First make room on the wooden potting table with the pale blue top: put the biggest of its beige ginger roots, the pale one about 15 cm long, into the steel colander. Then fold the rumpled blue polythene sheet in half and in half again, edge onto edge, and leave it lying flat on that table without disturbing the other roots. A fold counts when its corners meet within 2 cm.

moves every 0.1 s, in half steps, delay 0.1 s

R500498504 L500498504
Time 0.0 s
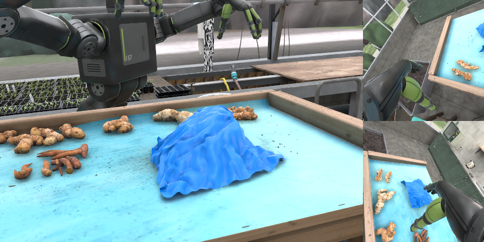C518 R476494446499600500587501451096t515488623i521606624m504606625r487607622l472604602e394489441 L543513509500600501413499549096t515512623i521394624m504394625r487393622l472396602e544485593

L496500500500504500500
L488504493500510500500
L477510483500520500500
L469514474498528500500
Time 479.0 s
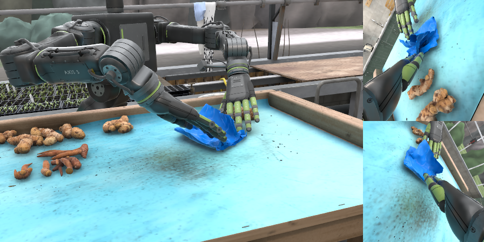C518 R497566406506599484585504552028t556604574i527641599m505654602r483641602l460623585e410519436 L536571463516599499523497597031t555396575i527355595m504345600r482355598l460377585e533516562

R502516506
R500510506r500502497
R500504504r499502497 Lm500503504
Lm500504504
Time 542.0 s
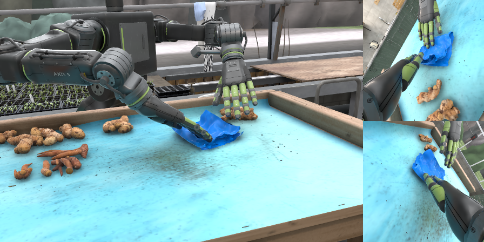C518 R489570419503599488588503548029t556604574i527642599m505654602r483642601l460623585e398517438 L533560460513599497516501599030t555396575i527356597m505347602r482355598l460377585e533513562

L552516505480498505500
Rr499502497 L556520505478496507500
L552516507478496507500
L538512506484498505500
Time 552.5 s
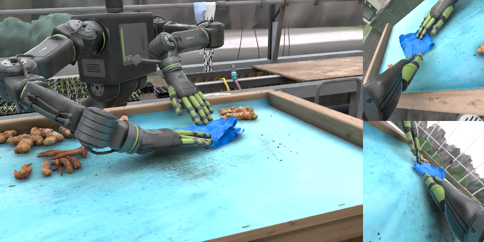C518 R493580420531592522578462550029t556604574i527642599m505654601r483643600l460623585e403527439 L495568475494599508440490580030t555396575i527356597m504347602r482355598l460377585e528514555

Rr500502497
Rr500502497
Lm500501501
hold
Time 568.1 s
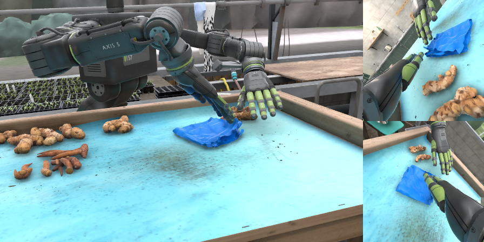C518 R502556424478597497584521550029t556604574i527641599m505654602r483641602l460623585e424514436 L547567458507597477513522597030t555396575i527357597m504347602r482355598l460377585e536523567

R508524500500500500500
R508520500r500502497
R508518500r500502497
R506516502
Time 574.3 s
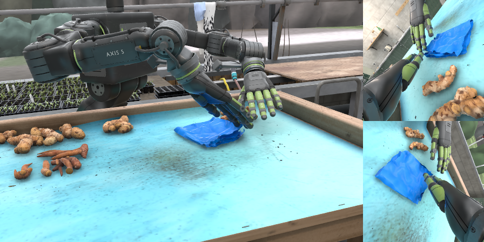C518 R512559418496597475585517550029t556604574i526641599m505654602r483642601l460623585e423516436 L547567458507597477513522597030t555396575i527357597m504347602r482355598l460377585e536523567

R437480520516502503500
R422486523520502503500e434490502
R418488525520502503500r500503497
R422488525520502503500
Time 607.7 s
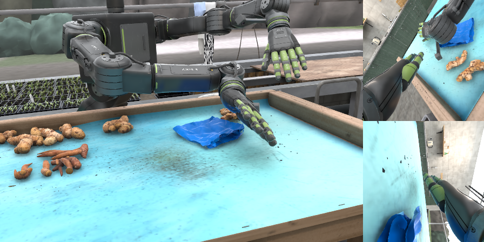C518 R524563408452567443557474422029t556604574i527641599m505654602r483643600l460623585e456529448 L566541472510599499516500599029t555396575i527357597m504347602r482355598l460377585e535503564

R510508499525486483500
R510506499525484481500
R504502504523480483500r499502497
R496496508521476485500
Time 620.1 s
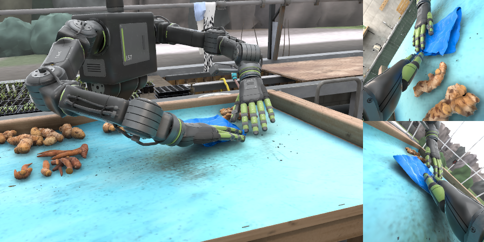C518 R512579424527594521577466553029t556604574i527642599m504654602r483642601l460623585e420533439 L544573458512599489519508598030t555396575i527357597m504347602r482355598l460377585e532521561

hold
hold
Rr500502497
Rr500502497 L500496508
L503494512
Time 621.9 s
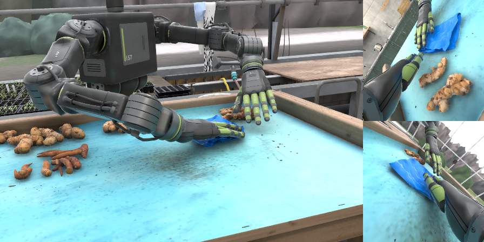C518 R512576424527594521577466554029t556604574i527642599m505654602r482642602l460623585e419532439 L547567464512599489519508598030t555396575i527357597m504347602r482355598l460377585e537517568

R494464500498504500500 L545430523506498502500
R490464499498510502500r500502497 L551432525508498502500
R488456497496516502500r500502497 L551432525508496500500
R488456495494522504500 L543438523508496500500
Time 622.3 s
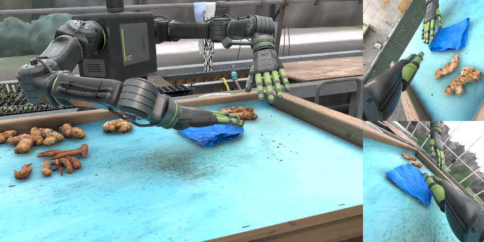C518 R511569423527594519579467551029t556604574i527641599m505654602r483644599l460623585e416528438 L556553469511599493518505598030t555396575i527357597m504347602r482355598l460377585e538510568

R490462495492528504500r500502497 L535446518506498500500
R494474496490532503500 L525462514504500500500
R500484498490532503500 L515478511
R506488498490532503500r500502497 L506490506
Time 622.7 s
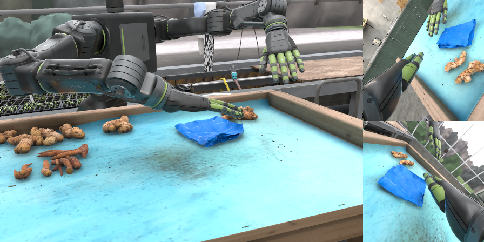C518 R509562421527596508589472536029t556604574i527641599m505654602r483642601l460623585e407523437 L564542472511599498517500599030t555396575i527357597m504347602r482355598l460377585e536503565

R508490498488532501500 L502496504500498500500
R508492500488532501500 L500498504
R508492500488532503500r499502497
R508490498490532503500 L498496504500500500500
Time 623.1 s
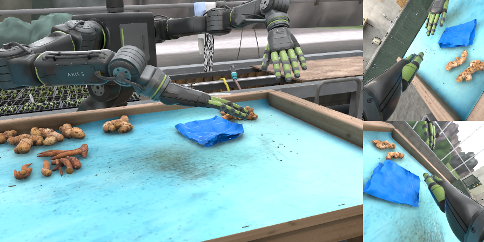C518 R510561420525597494596476516029t556604574i527641599m505654602r483642602l460623585e402520437 L565541473510599498516500599030t555396575i527357597m504347602r482355598l460377585e535503564

R508490498490532501500
R508492500488532503500r500503497
R508494500488532503500e514498497
R510494497488534503500e522496495
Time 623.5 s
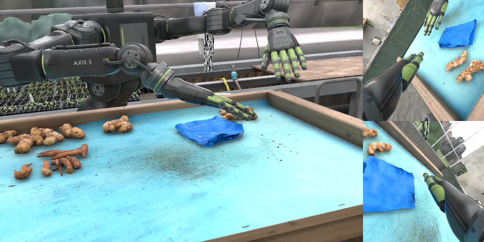C518 R512560419520596481598479494029t556604574i527641599m505654602r483641602l460623585e403519437 L565541472510599498516500599030t555396575i527357597m504347602r482355598l460377585e535503564

R512496495490534503500r500502497e530508496
R519502491490532505500r500502497e544512495
R523508489490532507500e552518497
R527510488490532507500r500502497e562516498
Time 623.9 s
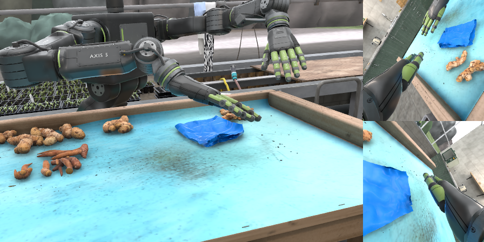C518 R515560417511595469594481472029t556604574i527641599m505654602r483643600l460623585e409520436 L565541473510599498516500599030t555396575i527357597m504347602r482355598l460377585e535503564

R527514486491532510500e568516500 L500498504
R529514486491532510500
R529512486492532508500r500502497
R529514488490532507500
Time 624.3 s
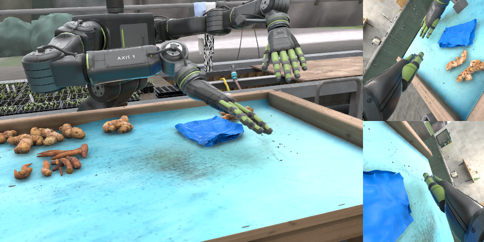C518 R520563413496593462586484452029t556604574i527641599m505654602r483642601l460623585e423523437 L566541472510599498516500599030t555396575i527357597m504347602r482355598l460377585e535503564

R527516486489532509500
R529516486491530510500r499502497
R527514488491530510500
R521510491494524508500
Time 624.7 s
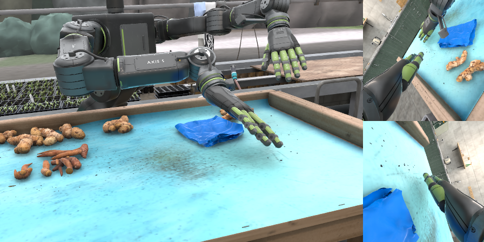C518 R526566409481589459573485434029t556604574i527641599m505654602r483641602l460623585e439526440 L566541472510599498516500599030t555396575i527357597m504347602r482355598l460377585e535503564

R512506495494516504500r500503497
R506500498
R500498502
R500498502500500500500r500502497
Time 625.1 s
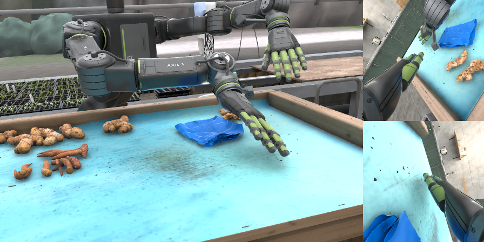C518 R529568407473587458564484425029t556604574i527641599m505654602r483643601l460623585e448527444 L566541472510599498516500599030t555396575i527357597m504347602r482355598l460377585e535503564

Rr500502497
R500496504
Rr500502497
hold
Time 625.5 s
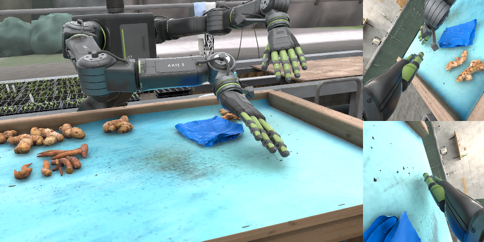C518 R529568407473587458564484425029t556604574i527641599m505654602r483642601l460623585e448527444 L566541472510599498516500599030t555396575i527357597m504347602r482355598l460377585e535503564

R496496504496504504500
R492494504490508507500r500502497
R488490503483514511500
R484488505479520515500
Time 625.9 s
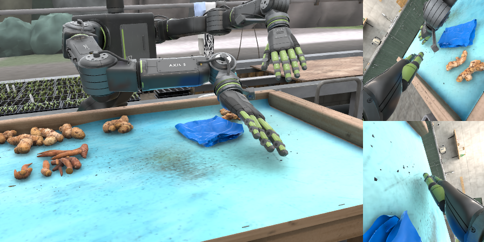C518 R528568407469584456563483424029t556604574i527641599m505654602r483642602l460623585e450527444 L565541472510599498516500599030t555396575i527357597m504347602r482355598l460377585e535503564

R482486507475522517500r499503497
R482486505475520517500
R484488503481516513500
R490492503487512509500r500502497
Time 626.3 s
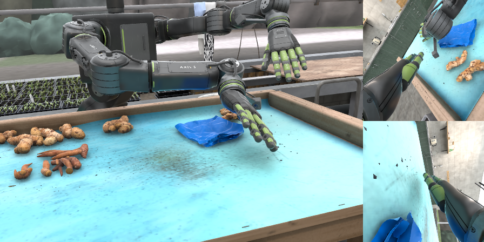C518 R524565407454572448553476419029t556604574i527641599m505654602r483643600l460623585e456528448 L566541473510599498516500599030t555396575i527357597m504347602r482355598l460377585e535503564

R494494504r500502497
R498496504498502502500
Rr500502497
hold
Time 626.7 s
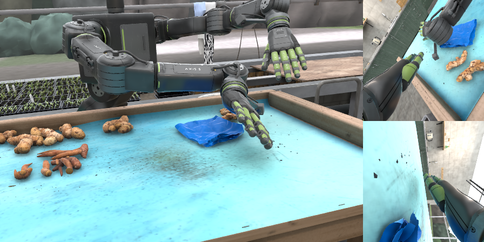C518 R523564407448567447549473417029t556604574i527641599m505654602r483643601l460623585e458528449 L565541472510599498516500599030t555396575i527357597m504347602r482355598l460377585e535503564

hold
R502498502504496496500r500502497
R506500502508492492500
R510504501515486489500
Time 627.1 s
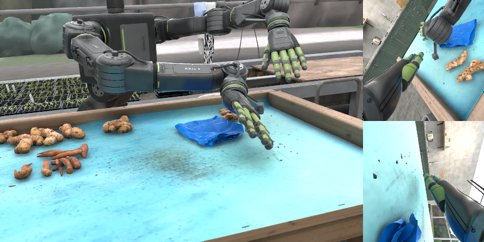C518 R523564407450569448550474418029t556604574i527641599m505654602r483641602l460623585e458528449 L566541472510599498516500599030t555396575i527357597m504347602r482355598l460377585e535503564

R514506501521480487500r500503497e475496486
R512504501523478485500e467492482
R508502504521476485500
R498496506519474485500r499502497
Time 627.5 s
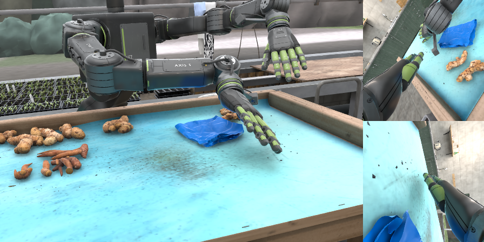C518 R526566407464580453560481422029t556604574i527641599m505654602r483644600l460623585e452527446 L566541472510599498516500599030t555396575i527357597m504347602r482355598l460377585e535503564

R488488507519472487500r499502497
R477482511517470489500
R471478512513468491500r500502497
R467476514511468491500
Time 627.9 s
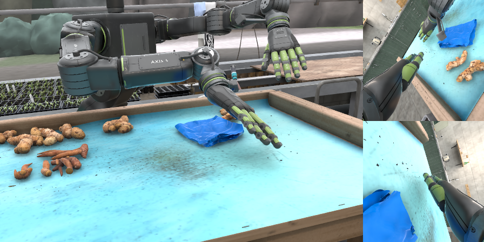C518 R524565409481589458574485435029t556604574i527641599m505654602r482643600l460623585e439526440 L565541472510599498516500599030t555396575i527357597m504347602r482355598l460377585e535503564

R463474514511468491500
R461474514512466493500r500502497
R459472514512466493500
R459474512510468495500
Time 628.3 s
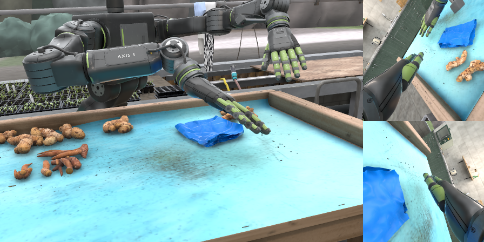C518 R517560411496593463588485454029t556604574i527641599m505654602r483642601l460623585e422523437 L565541472510599498516500599030t555396575i527357597m504347602r482355598l460377585e535503564

R457476510510468495500r500502497
R453478507512466497500
R450478505512466499500
R448482501512468503500r499503497
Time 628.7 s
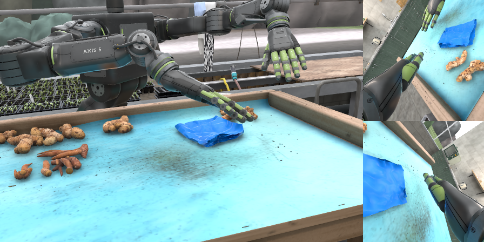C518 R508556413507595471596485476029t556604574i527641599m505654602r483641603l460623585e406518437 L565541473510599498516500599030t555396575i527357597m504347602r482355598l460377585e535503564

R446484497514468505500
R444484495514468507500
R442486495514468507500r500502497
R442486495514468509500r500502497
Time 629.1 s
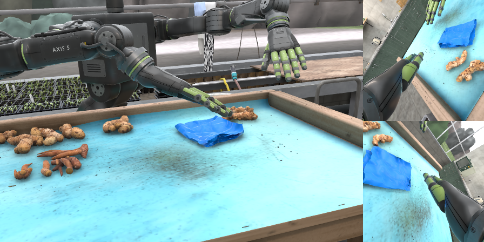C518 R496553412509598482599490498029t556604574i527641599m505654602r482644600l460623585e395514439 L565541473510599498516500599030t555396575i527357597m504347602r482355598l460377585e535503564

R440488494514468509500
R438488498512466509500r500502497
R436488502511466511500
R431490508511468513500
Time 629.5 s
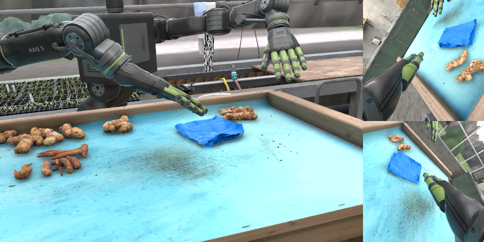C518 R483551411507600493597495522029t556604574i527641599m505654602r483642601l460623585e390512440 L565541472510599498516500599030t555396575i527357597m504347602r482355598l460377585e535503564

R427490514511470515500r500502497
R426492524507474516500
R430496530505478516500
R446498527503484514500r500503497
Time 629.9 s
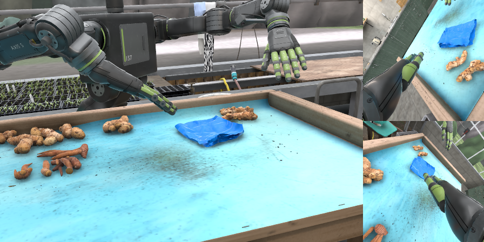C518 R467549414497600499591503542029t556604574i527641599m505654602r483641602l460623585e387511441 L565541472510599498516500599030t555396575i527357597m504347602r482355598l460377585e535503564

R467498518502490508500
R485498509
Rr499502497
R500498502500500502500r499502497
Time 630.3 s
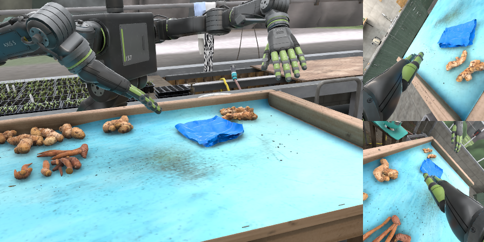C518 R461549416493600500588506548029t556604574i527641599m505654602r483644599l460623585e383509443 L565541473510599498516500599030t555396575i527357597m504347602r482355598l460377585e535503564

hold
Rr500502497
R500496504
R505498510
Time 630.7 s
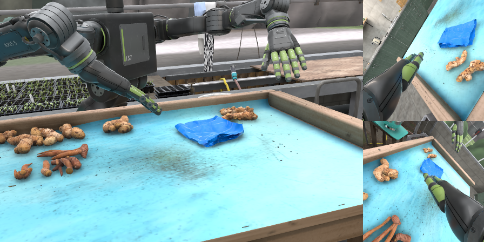C518 R461549416492600500587507548029t556604574i527641599m505654602r483643601l460623585e383509443 L565541472510599498516500599030t555396575i527357597m504347602r482355598l460377585e535503564

R513502521498504498500r500502497
R526506536496506496500
R539508548494508494500
R550510561494510494500r500503497
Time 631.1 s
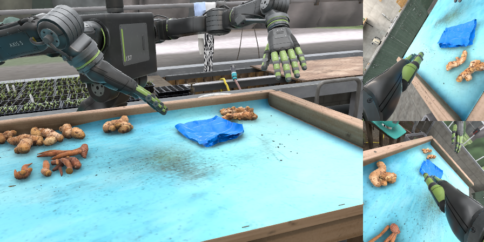C518 R465551421494600499589506545029t556604574i527641599m505654602r483642602l460623585e382509443 L565541472510599498516500599030t555396575i527357597m504347602r482355598l460377585e535503564

R556510569492512494500
R558512574492512492500
R560512574493512490500r500502497
R558514572492512492500r500502497
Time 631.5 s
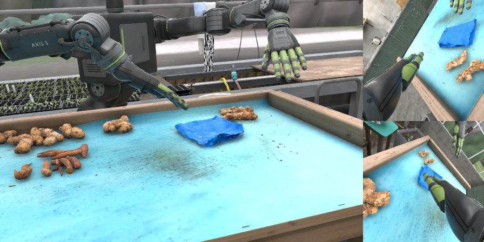C518 R477554436499600494593504537029t556604574i527641599m505654602r483644599l460623585e382509443 L565541473510599498516500599030t555396575i527357597m504347602r482355598l460377585e535503564

R556514569494510492500
R549516559496508494500r499502497
R539518546496506496500e531510486
R534522536e531508488
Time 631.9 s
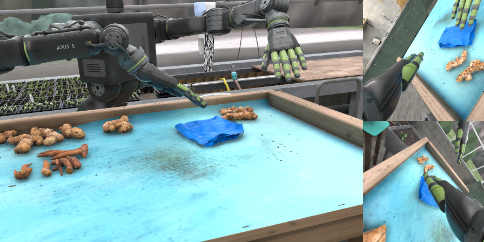C518 R488558449502599490595501530029t556604574i527641599m505654602r483643601l460623585e388513441 L565541473510599498516500599030t555396575i527357597m504347602r482355598l460377585e535503564

R530524528r500502497
R523522521500500498500
R515514515
R507506510r500503497
